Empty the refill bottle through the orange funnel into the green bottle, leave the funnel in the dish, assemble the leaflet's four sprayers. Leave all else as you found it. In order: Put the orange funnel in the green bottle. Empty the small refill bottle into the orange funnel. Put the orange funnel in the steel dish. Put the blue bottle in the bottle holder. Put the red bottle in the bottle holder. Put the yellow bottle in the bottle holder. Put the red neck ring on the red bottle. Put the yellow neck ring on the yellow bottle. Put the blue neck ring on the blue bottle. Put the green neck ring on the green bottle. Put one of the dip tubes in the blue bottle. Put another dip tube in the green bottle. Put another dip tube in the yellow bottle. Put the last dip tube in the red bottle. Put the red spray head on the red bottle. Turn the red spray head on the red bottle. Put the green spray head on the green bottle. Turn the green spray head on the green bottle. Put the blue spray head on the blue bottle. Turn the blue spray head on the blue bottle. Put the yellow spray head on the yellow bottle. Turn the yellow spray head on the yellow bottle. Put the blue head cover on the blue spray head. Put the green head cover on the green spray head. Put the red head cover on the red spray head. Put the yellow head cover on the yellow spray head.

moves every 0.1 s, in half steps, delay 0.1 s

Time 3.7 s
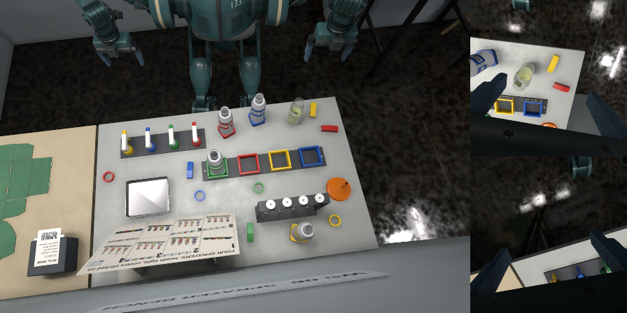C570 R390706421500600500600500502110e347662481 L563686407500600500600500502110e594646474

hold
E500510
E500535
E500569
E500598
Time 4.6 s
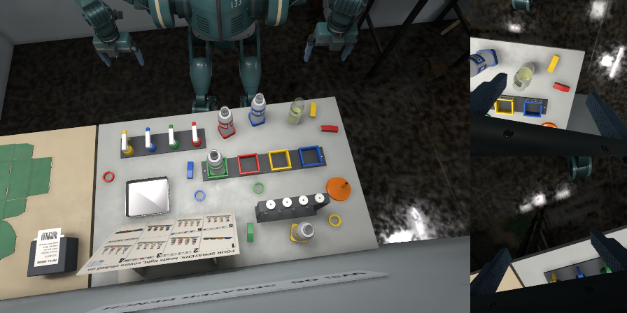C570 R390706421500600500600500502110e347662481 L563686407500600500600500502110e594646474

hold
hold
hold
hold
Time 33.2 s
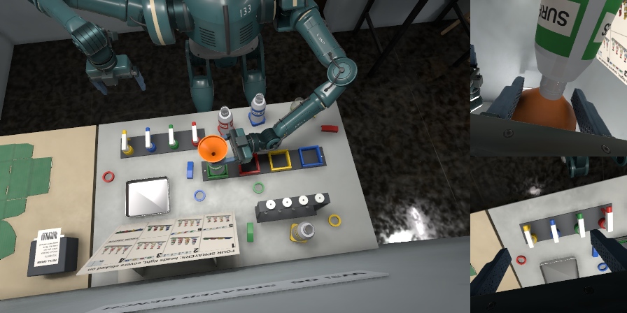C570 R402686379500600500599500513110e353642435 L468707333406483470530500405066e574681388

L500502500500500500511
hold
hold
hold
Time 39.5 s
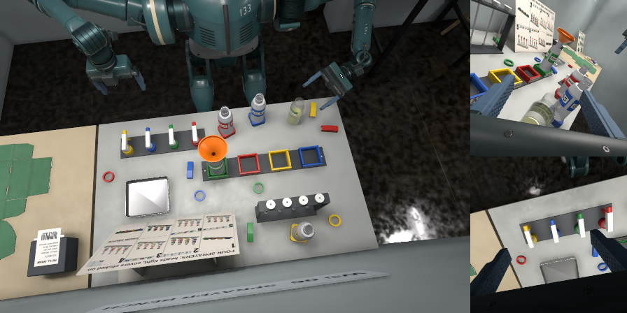C570 R402687379500600500599500513110e353642435 L558711387421512440440472575090e606685492

L497540524479500479500
L493540519484500484500
L494536515487500488500
L497528510491500491500
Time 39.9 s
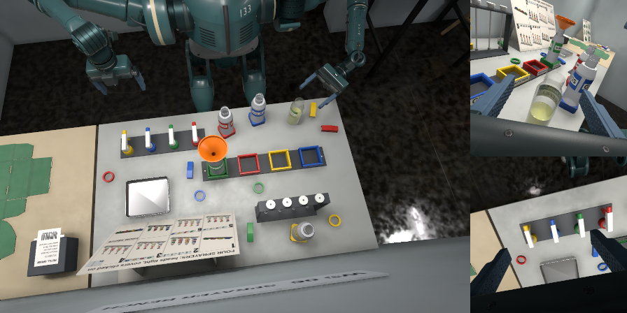C570 R402686379500600500599500513110e353642435 L558720392423513438437493577090e602689497

L497520508495500493500
hold
hold
hold
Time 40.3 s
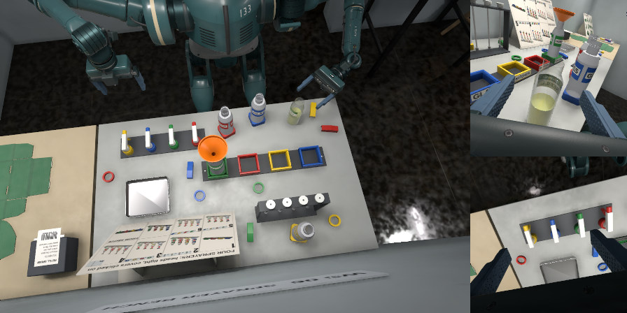C570 R402686379500600500599500513110e353642435 L557724393423514437437500577090e601690498

L498504498
L494508497
L491514493
L485520490
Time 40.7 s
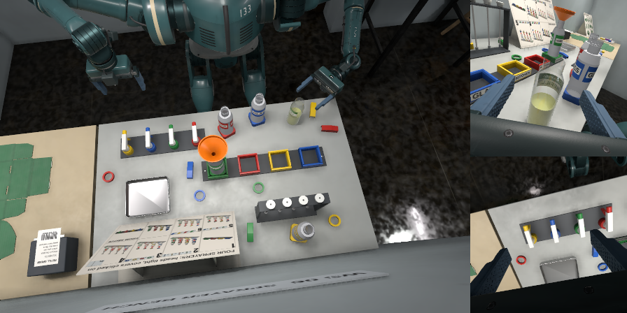C570 R402686379500600500599500513110e353642435 L556725393423514437437500577090e601691498

L481524488498500500500e529470459
L479528487498500500496e549436432
L480532485e549434416
L478532483502498500495
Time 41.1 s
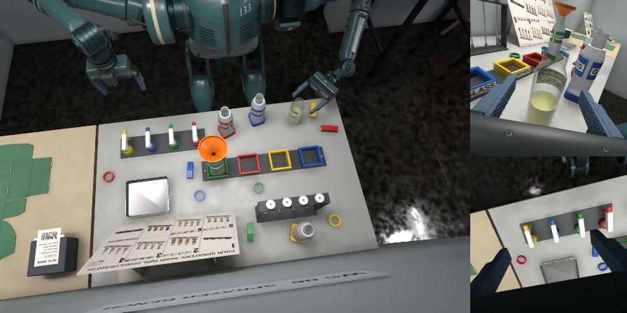C570 R402687379500600500599500513110e353642435 L552731390423514437437500578086e607685489

L478526483
L478522485500500500495
L478514483
L478510481500500500495
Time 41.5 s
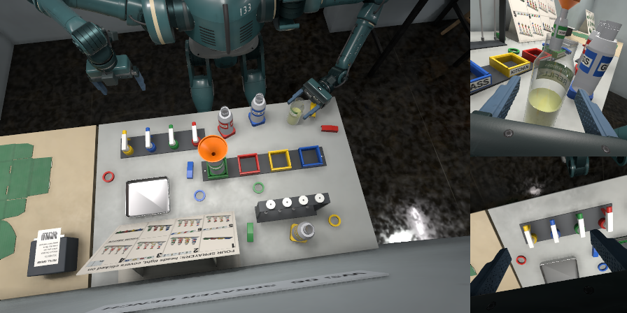C570 R402687379500600500599500513110e353642435 L548736387423514437437500577076e613677472

L480510483
L484508486
L489506491
L495502495e501504494
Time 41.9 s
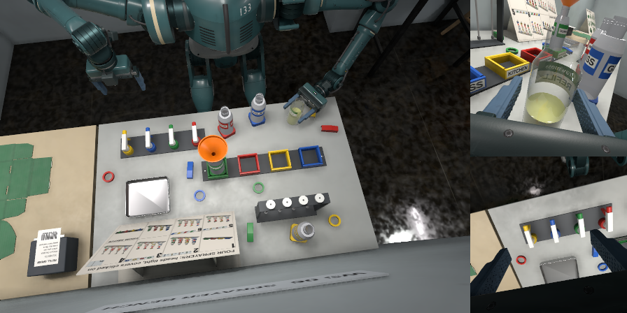C570 R402687379500600500599500513110e353642435 L544738383423514437437500577071e615676462

hold
L500500500500500500503
hold
hold
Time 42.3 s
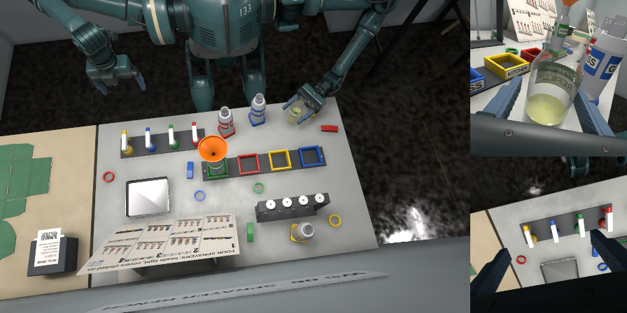C570 R402686379500600500599500513110e353642435 L543738383423514437437500577074e615677461

L500500500500500500496
hold
hold
hold
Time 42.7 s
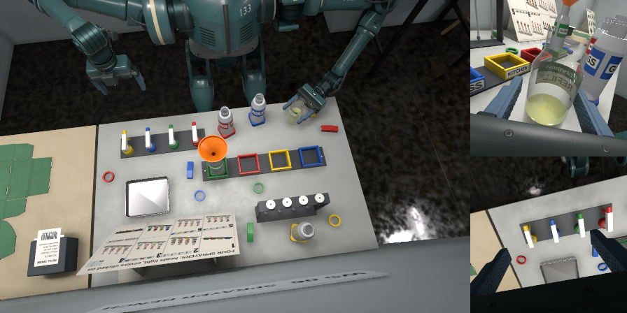C570 R402686379500600500599500513110e353642435 L543738383423514437437500577070e615677461

L500500500500500500491
hold
L500500500500500500491
hold
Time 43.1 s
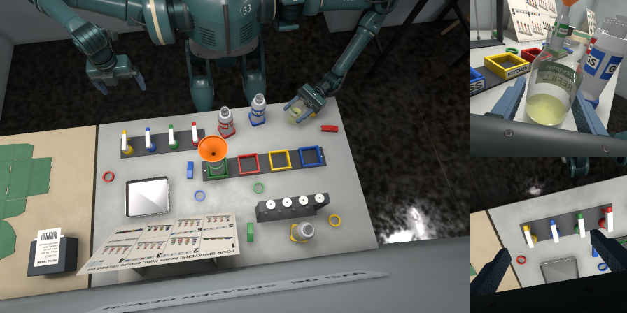C570 R402687379500600500599500513110e353642435 L543738383423514437437500577057e615677461

L500500500500500500491
hold
hold
hold
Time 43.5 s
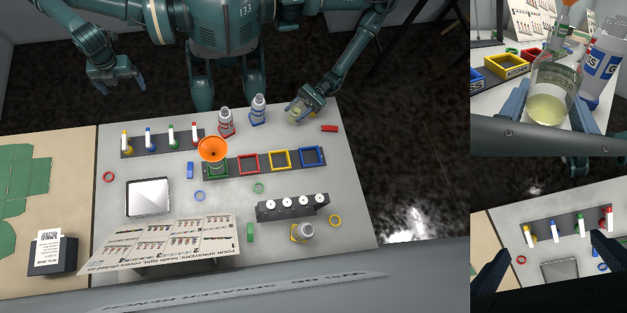C570 R402686379500600500599500513110e353642435 L543738383423514437437500577049e615677461

L500500500500500498491
hold
hold
L500494500
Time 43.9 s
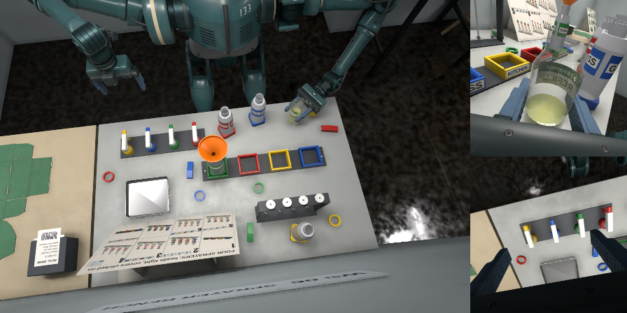C570 R402687379500600500599500513110e353642435 L543738383424514437437500577049e615677461

L498488500
L498478500
L500472500
L500462500e496496532
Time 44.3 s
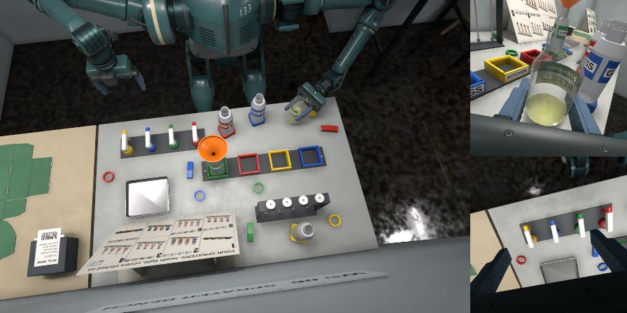C570 R402687379500600500599500513110e353642435 L543735383424515437436500577049e615677464

L500454498
Re500498500 L502448500e493490537
L504444501
L500442500500500502500
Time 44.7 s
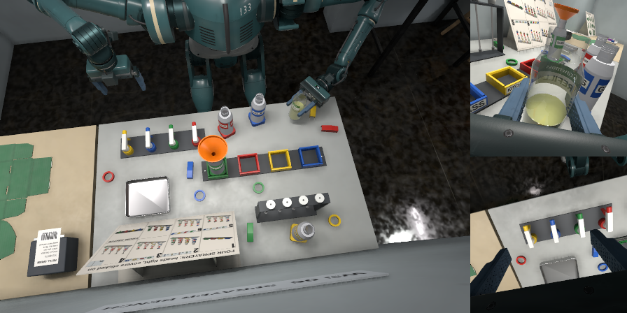C570 R402687379500600500599500513110e353642435 L543725383424515437437500577049e614675472

L498440498
L495442493500502502500
L491440489
L486440482502504502500
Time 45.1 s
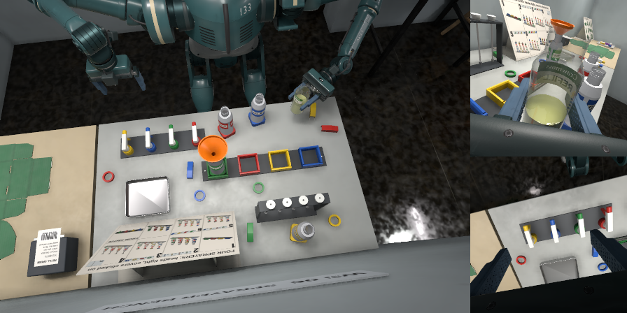C570 R402686379500600500599500513110e353642435 L543712382423514438437500578049e612673479

L483438476504506502500
L480438469504508502500
L478438465503506504500
L477440463503506504500
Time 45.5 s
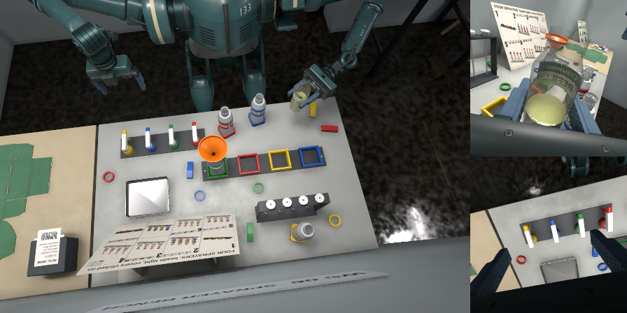C570 R402686379500600500599500513110e353642435 L539700376420514442441497581049e613672475

L472442464505508505500
L468448468507508505500
L463456473507506505500
L456466478507506505500
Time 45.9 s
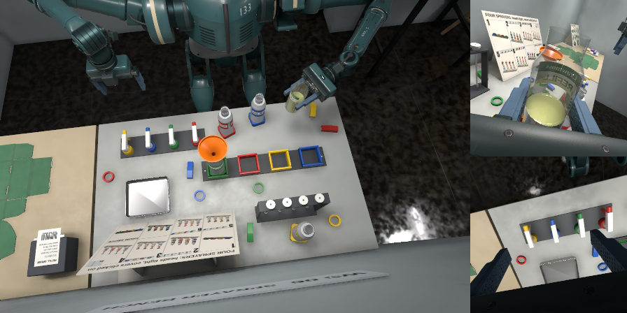C570 R402687379500600500599500513110e353642435 L533688369416514447446492583049e615672465

L448472481509506507500
L437480486511506507500
L429490489513504508500
L426494492515504508500
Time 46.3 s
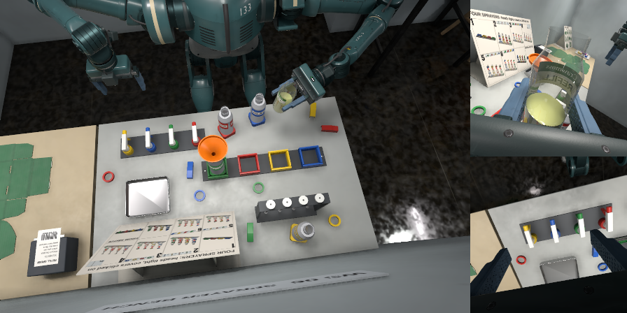C570 R402686379500600500599500513110e353642435 L521683365414514452450483585049e615673453

L426494492515506508500
L426496492513506506500
L426498492513504506500
L428500493515504508500
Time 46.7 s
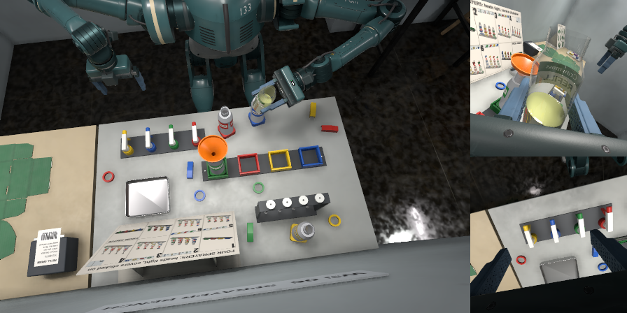C570 R402686379500600500599500513110e353642435 L505682364411514457454472584049e613672437

L430504493517506508500
L434506494517506508500
L436508494517506508500
L440512492519506509500
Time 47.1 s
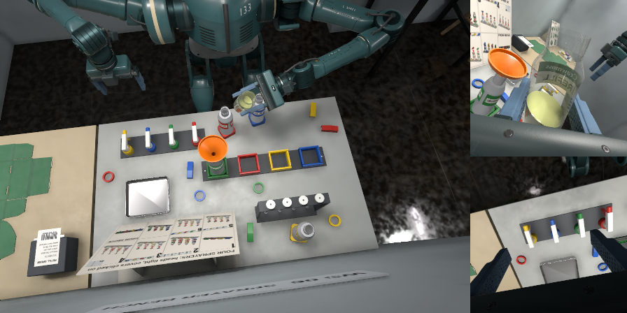C570 R402687379500600500599500513110e353642435 L490683362409514462460459582049e606667421

L442514493521504509500
L444514495521504509500
L444514495521506509500
L442514495519506511500
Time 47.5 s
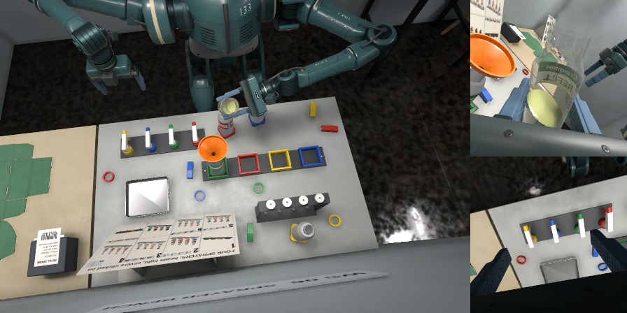C570 R402686379500600500599500513110e353642435 L477686361406513468466444576049e599668409

L442512493519506511500
L448512493521506509500
L454510494521504509500
L462512495519502509500
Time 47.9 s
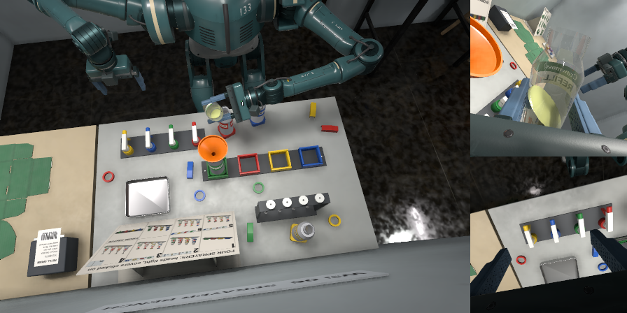C570 R402687379500600500599500513110e353642435 L466689359404511474474432568049e590674399

L470510496519502509500
L478508495519502509500
L485504494519502507500
L493504493517502506500
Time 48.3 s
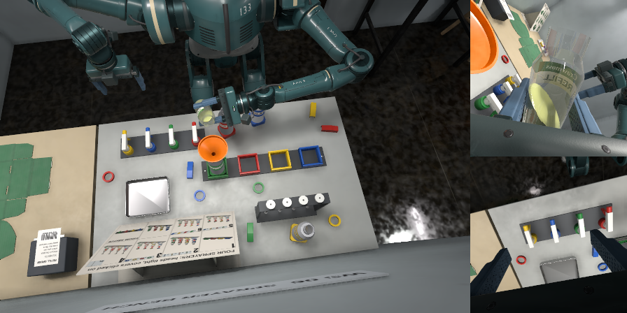C570 R402687379500600500599500513110e353642435 L460691358403509477479421558049e584679395

L497504496517500506500
L496506498517500506500
L497502496515500506500
L499502496512500504500
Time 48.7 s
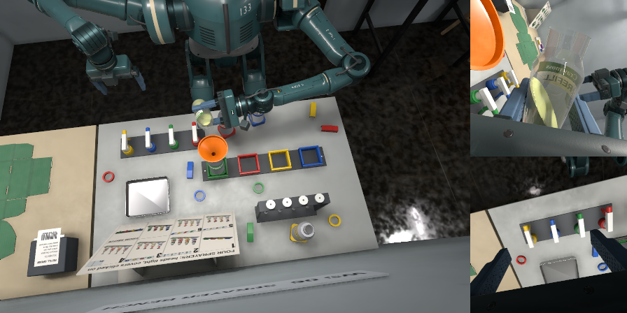C570 R402686379500600500599500513110e353642435 L459692357403507478483414547049e583682394

L501502496510500503500
L500502498506500503500
L500502500504500502500
hold
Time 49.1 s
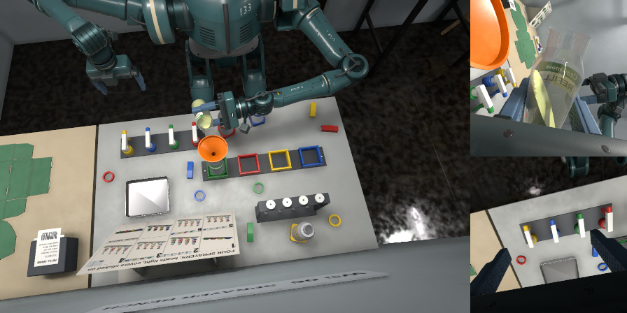C570 R402687379500600500599500513110e353642435 L458692357402506479485411542049e582684394

hold
hold
hold
L500500498502500500500
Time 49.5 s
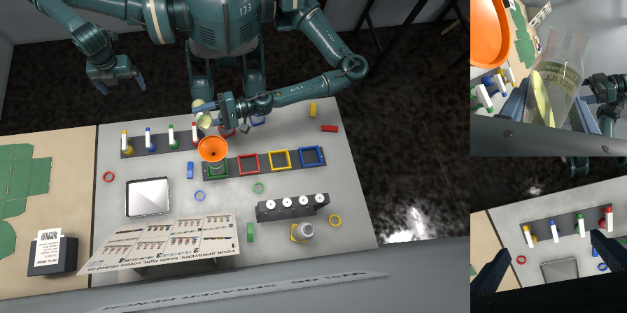C570 R402687379500600500599500513110e353642435 L458692357402506479485410542049e582685394

L500500498504500501500
L500500500508500501500
L500500500510500503500
L500500498510500503500
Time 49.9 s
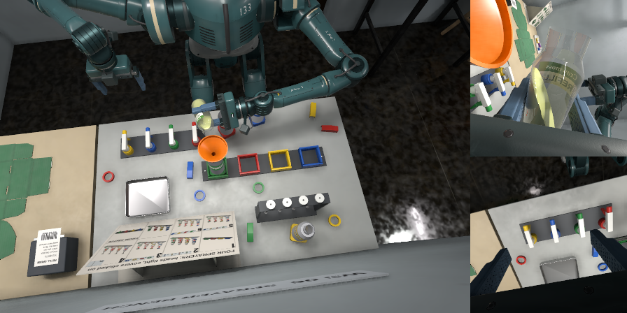C570 R402687379500600500599500513110e353642435 L458693356402506479486409538049e582684394

L502500498508500503500
L500498498508500503500
L500498498510500503500
L500498498510500503500
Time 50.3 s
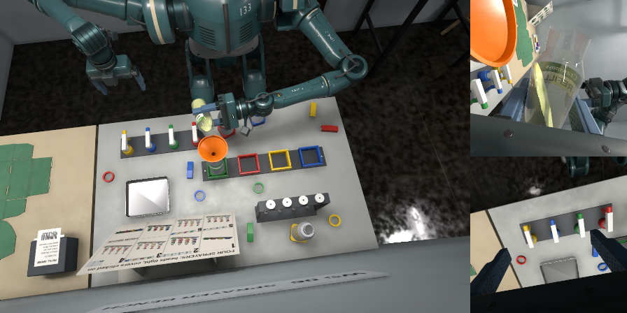C570 R402686379500600500599500513110e353642435 L459692356402505479488406532049e582685394

L500500498508500503500
L500500500508500503500
L500498500508500503500
L502498500506500503500
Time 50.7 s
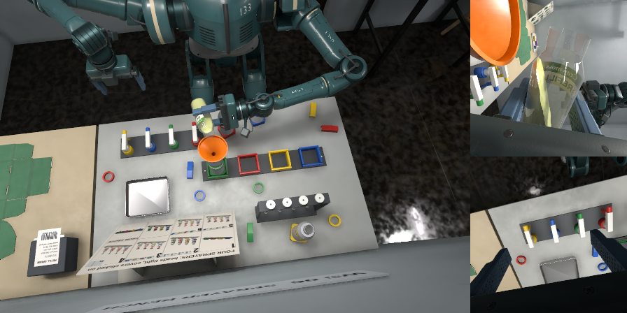C570 R402687379500600500599500513110e353642435 L459692356402504480490404527049e582686394

L502498498506500501500
hold
L500500500502500500500
L498500502502500502500
